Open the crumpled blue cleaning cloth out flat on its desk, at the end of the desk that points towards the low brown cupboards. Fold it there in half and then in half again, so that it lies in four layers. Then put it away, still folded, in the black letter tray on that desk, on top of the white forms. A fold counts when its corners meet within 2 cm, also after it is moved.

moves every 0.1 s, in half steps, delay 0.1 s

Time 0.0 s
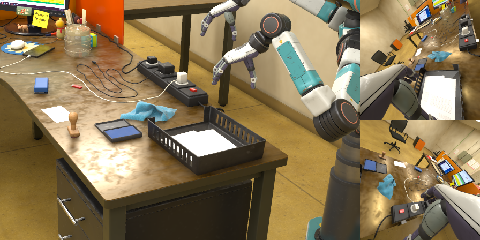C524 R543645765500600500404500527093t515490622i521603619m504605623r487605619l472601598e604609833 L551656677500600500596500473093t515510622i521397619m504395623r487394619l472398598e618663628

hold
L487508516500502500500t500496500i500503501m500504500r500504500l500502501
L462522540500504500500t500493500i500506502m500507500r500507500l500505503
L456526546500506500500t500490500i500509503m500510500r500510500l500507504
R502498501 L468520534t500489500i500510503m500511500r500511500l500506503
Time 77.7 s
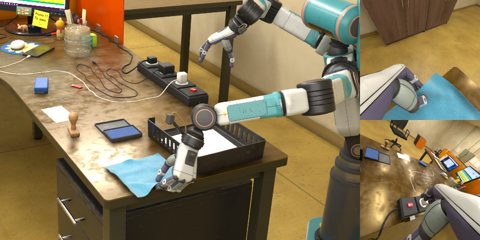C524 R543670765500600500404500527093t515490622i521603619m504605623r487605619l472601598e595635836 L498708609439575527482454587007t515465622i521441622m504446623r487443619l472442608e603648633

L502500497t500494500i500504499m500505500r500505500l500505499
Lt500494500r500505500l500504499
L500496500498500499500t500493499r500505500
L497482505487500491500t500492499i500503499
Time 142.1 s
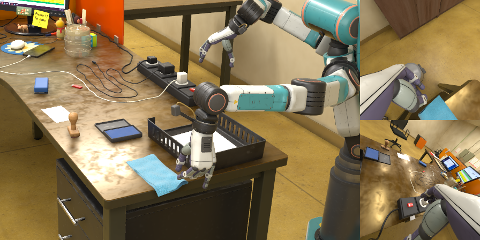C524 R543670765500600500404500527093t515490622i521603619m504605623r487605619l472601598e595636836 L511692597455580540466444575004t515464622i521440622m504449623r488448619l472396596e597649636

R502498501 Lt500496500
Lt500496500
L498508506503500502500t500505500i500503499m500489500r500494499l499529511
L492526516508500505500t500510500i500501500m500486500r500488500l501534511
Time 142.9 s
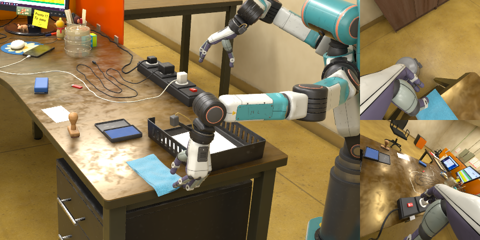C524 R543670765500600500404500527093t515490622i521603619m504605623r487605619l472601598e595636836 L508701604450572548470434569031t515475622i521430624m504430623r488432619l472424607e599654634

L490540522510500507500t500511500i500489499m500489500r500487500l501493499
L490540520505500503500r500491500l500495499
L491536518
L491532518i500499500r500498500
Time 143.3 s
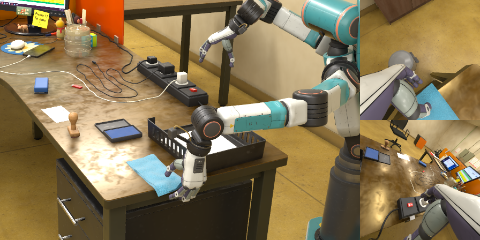C524 R543670765500600500404500527093t515490622i521603619m504605623r487605619l472601598e595636836 L505710608448568551473430566052t515486622i521419623m504419623r488419619l472417606e600657633

L493524515
hold
hold
hold
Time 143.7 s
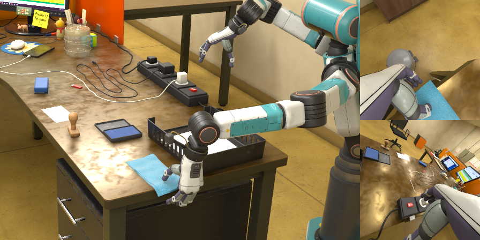C524 R543670765500600500404500527093t515490622i521603619m504605623r487605619l472601598e595636836 L504713610448568551473430566052t515486622i521419623m504419623r488418619l472417606e599657633

hold
hold
hold
L497498505
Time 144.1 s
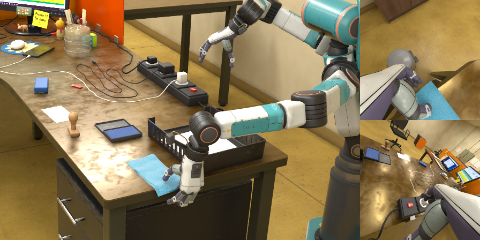C524 R543670765500600500404500527093t515490622i521603619m504605623r487605619l472601598e595636836 L504713610448568551473430566052t515486622i521419623m504419623r488418619l472417606e599657633

L493498507
hold
hold
hold
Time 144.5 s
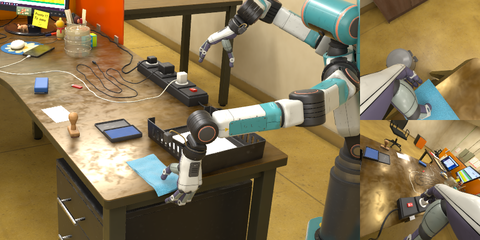C524 R543670765500600500404500527093t515490622i521603619m504605623r487605619l472601598e595636836 L503713611448568552473430566052t515486622i521419623m504419623r488418619l472417606e598657634

L501500506
L497500512
L495492516
L493484515
L496478509501500498500
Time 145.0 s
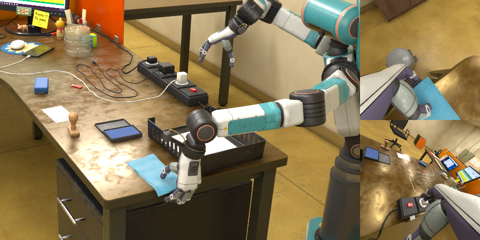C524 R543670765500600500404500527093t515490622i521603619m504605623r487605619l472601598e595636836 L502712613448568551473430566052t515486622i521419623m504419623r488418619l472417606e598656634

L501476503
L500472500
L500474500
L500484500
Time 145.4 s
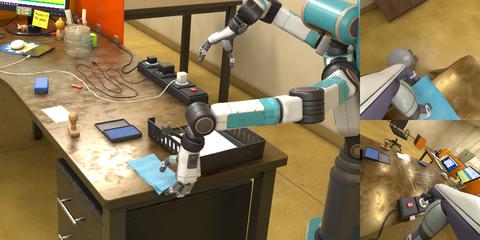C524 R543670765500600500404500527093t515490622i521603619m504605623r487605619l472601598e595636836 L502707614449568552472430565052t515486622i521419623m504419623r488418619l472417606e598654635

L502494501
R501498498
L500500500
L501498498
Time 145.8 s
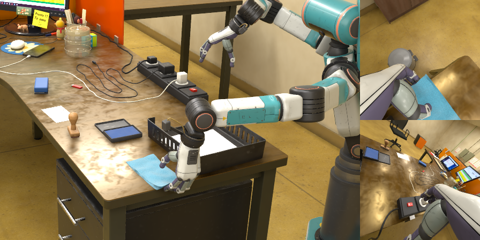C524 R544670765500600500404500527093t515490622i521603619m504605623r487605619l472601598e596636836 L502706615449568552472430565052t515486622i521419623m504419623r488418619l472417606e598654635

hold
L500494500
L498488503499500502500
L498486506
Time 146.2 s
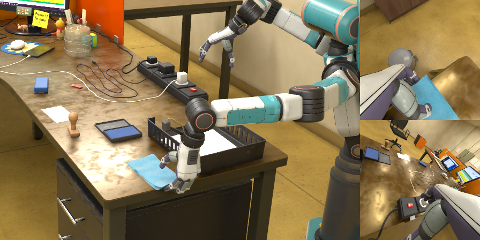C524 R543670765500600500404500527093t515490622i521603619m504605623r487605619l472601598e595636836 L502705614449569552472430565052t515486622i521419623m504419623r488418619l472417606e598654635

hold
L500498500
hold
hold
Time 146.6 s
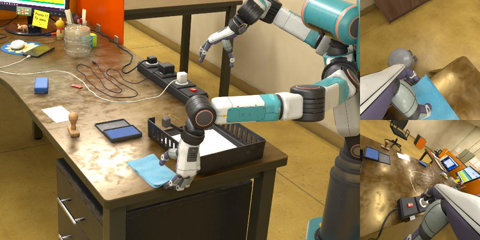C524 R543670765500600500404500527093t515490622i521603619m504605623r487605619l472601598e595636836 L502704615448568551472430566052t515486622i521419623m504419623r488418619l472417606e598654635

hold
hold
L504498498
L506498494
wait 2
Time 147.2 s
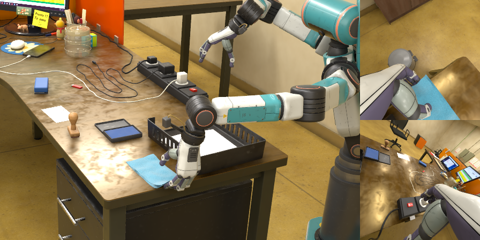C524 R544670765500600500404500527093t515490622i521603619m504605623r487605619l472601598e595636836 L502704614448568551472430566052t515486622i521419623m504419623r488418619l472417606e598654634

hold
L499500502t500496500i500504500m500504500r500504500l500503501
L497500505t500494500i500505500m500505500r500505500l500505501
L499502502i500505500m500505500r500505500
L501502498498500499500t500497500i500505500m500505500r500505500l500505501
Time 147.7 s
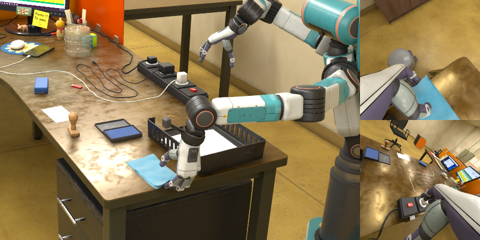C524 R543670765500600500404500527093t515490622i521603619m504605623r487605619l472601598e595636836 L502704615448568551473430566045t515482622i521423623m504423623r488422619l472420607e598654635

L503502495i500505500m500505500r500505500
L502502497i500505500m500505500r500505500l500505501
L503504495t500498500i500505500m500505500r500504500l500505500
L503502495t500495500i500505500m500505500r500504500l500505500
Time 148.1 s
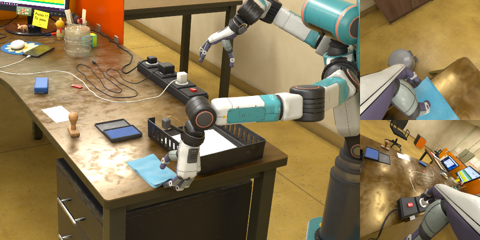C524 R544670765500600500404500527093t515490622i521603619m504605623r487605619l472601598e595636836 L502705614449569551472430566037t515480622i521428623m504428623r488427619l472425608e598654635

L503502495i500505500m500505500r500504500l500504500
L502502497t499495500i500505500m500505500r500504500l500506500
L502504497t499495500i500505500m500505500r500504500l500506500
L502504497t500494500i500505500m500505500r500504500l500506500
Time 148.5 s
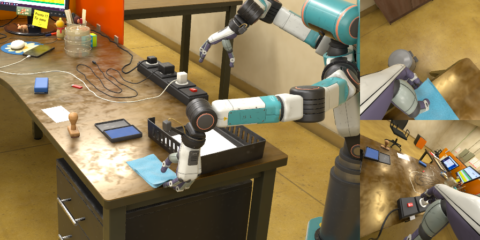C524 R544670765500600500404500527093t515490622i521603619m504605623r487605619l472601598e595636836 L502706613448569551472430566026t515475622i521434623m504435623r488432619l472432608e598654634

L503502495t500494500i500505499m500505500r500504500l500505500
L503502495t500494500i500505499m500505500r500504500l500505500
L502504497t500494500m500505500r500504500l501505500
L502504497t500494500i500501500m500505500r500504500l501505500
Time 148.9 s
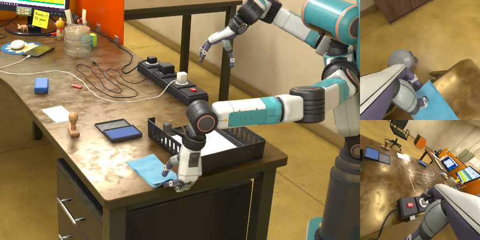C524 R544670765500600500404500527093t515490622i521603619m504605623r487605619l472601598e595636836 L503707612449569551472430566014t515469622i521440622m504440623r488437619l472438608e598655634

L502502497t500495500m500505500r500504500l500505500
Lt500495500m500505500r500504500l500505499
L501500498t500494500i500503500m500505500r500504500l500505499
L500500500t500494500i500504499m500505500r500504500l500505499
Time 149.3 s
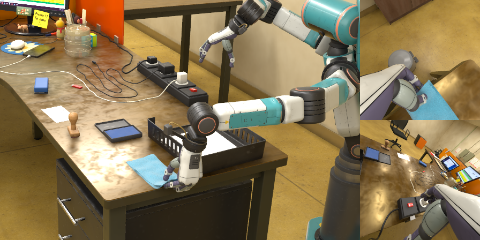C524 R544670765500600500404500527093t515490622i521603619m504605623r487605619l472601598e595636836 L504707611448569551472430566003t515462622i521441622m504447623r488442619l472445607e598655634

R499500502 L498498503t500494500i500505499m500505500r500504500l500501500
Lt500493499r500504500l500501500
Lt500496499i500504499r500505500l500502500
Lt500496498i500505499r500505500
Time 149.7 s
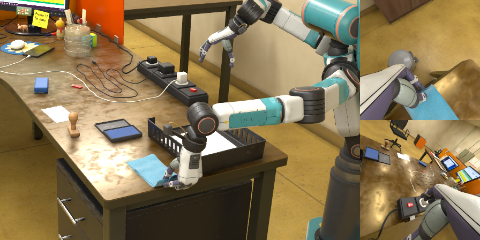C524 R543670765500600500404500527093t515490622i521603619m504605623r487605619l472601598e595636836 L503708611449569551472430566000t515461624i521444621m503449625r488447619l472448607e598655634

Lr500505500
Li500505498r500503500
Li500505498
hold
